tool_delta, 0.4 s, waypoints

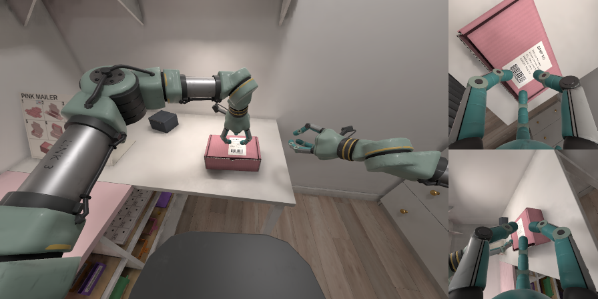R 259 334 430, -44 41 80, -2 88 -47, 23, tips 0 -19 146, 17 10 146, -17 10 147. L 46 369 480, 2 95 30, 8 -30 95, 41, tips 0 28 147, 25 -14 146, -24 -15 146. Base. Camera 517, 0 67 75, 100 0 0

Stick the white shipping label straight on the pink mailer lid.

R499500500500500500559t500466500i529517500m471517500 L588516454500500500557t500530500i526485500m474486500 B500500500
